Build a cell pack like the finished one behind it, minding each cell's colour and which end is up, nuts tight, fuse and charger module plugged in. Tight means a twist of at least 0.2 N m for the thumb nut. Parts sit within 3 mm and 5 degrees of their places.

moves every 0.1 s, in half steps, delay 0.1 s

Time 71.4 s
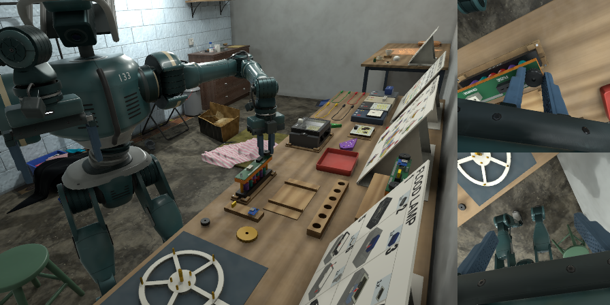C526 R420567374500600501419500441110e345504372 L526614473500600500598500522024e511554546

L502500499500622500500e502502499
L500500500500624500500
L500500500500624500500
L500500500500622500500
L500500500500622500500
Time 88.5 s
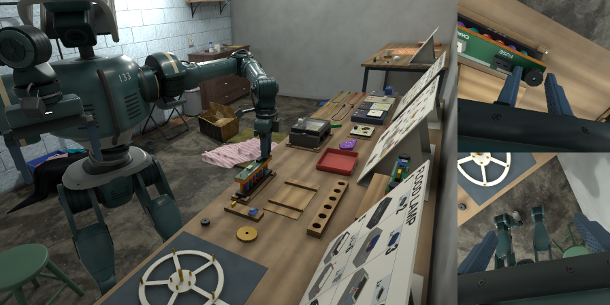C526 R420567374500600501419500441110e345504372 L525614473500600500527500596034e511552546

L500500500500380500500
L500500500500378500500
Re500498500 L500500500500386500466e500508500
L500500500500428500500
hold
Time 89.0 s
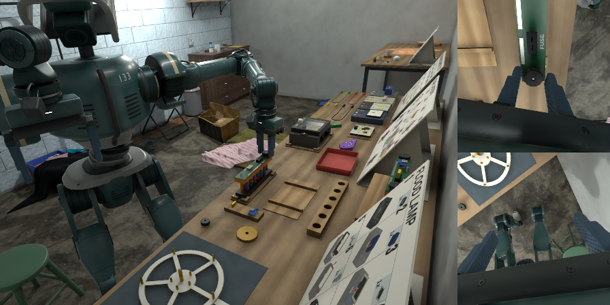C526 R420567374500600501419500441110e345504372 L525614473500600500427500569030e511552546

hold
L500500500500508500500
L500500500500548500500
L500500500502594499500
L500500500502616499500
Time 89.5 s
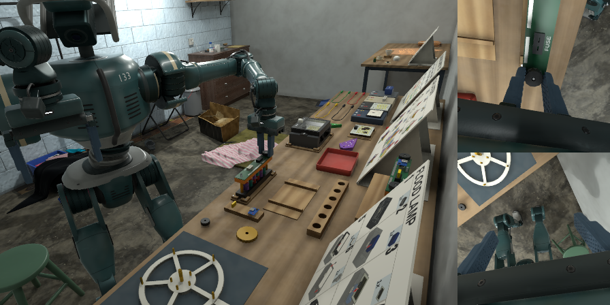C526 R420567374500600501419500441110e345503372 L525614472500600500429500571025e511553546

L500500500500620500500
L500500500500620500500
L500500500500620500500
L500500500500622500500
L500500500500622500500
